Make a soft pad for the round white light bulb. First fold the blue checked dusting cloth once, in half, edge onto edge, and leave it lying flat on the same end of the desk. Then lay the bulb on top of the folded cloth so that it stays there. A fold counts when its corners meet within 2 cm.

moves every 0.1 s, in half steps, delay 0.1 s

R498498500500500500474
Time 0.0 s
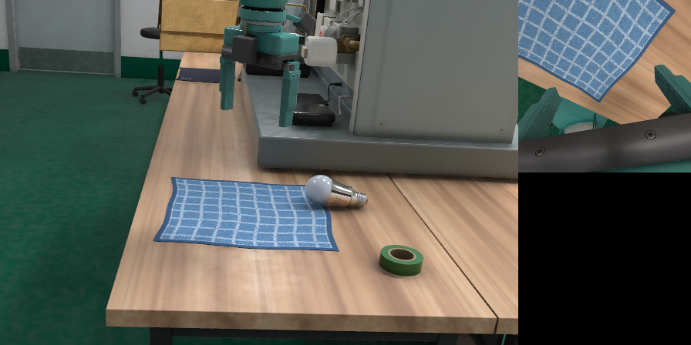C520 R503561481500600500576500435110e452498459

R507484509500512496500
R522462522503530488500
R537448537503544482500
R548450546506550476500
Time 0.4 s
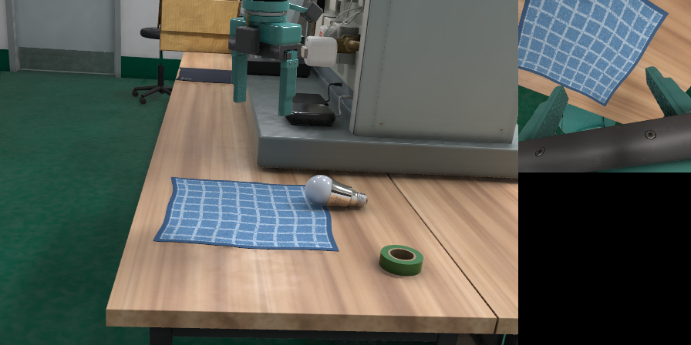C520 R507555485507600501562497422084e453495462

R558462553508550473500
R563478557512550471500
R565488560512546471500
R563494559514540471500
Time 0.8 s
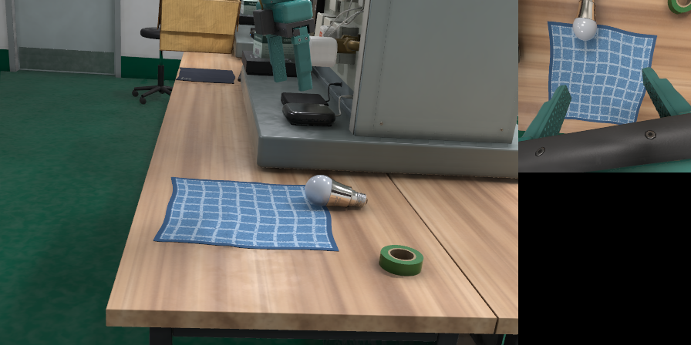C520 R521550497526597502529494405084e457493467

R556496553514530473500
R547496544512522477500
R530498531509514483500
hold
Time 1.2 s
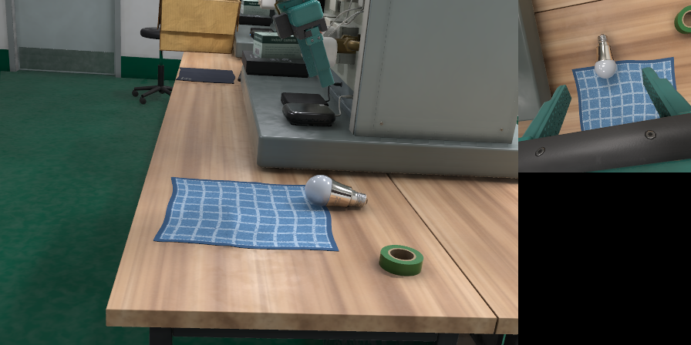C520 R531550507541591504511499401084e459492471

R500498500502502496500
hold
R496500500
hold
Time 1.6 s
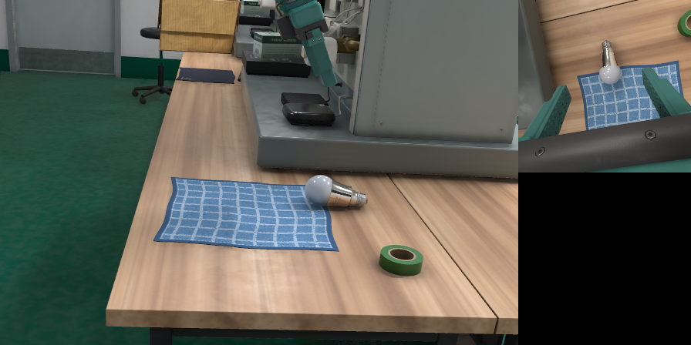C520 R531550507542591504510500401084e459493472

hold
R494498500
hold
R494498500
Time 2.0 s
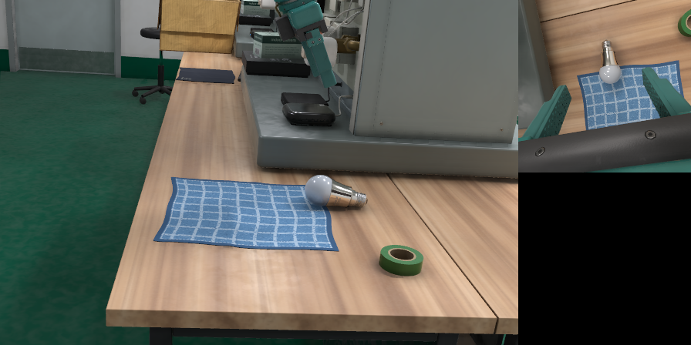C520 R531550507542591504510500401084e458493472

hold
hold
hold
R496502500
R496510500e506506497
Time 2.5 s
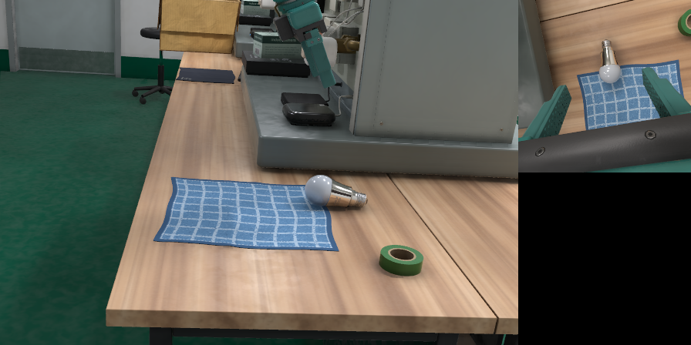C520 R531550507542591504510500401084e458493472

R496524500e506520497
R498536500e504534498
R498546500e504542498
R498544500e504540498
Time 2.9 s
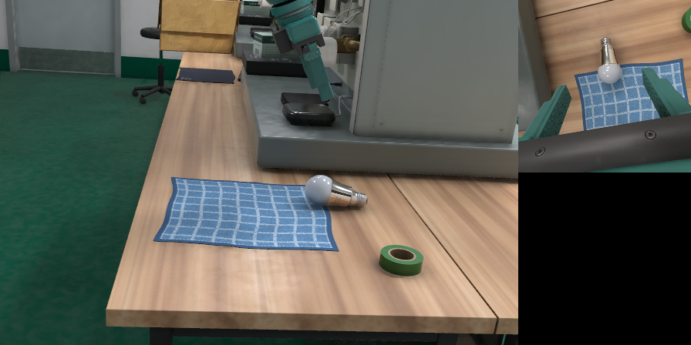C520 R531558507542591504510500401084e458500471

R498534498e504536498
R498528500e504532498
R496534500e504536498
R496536500e504538498
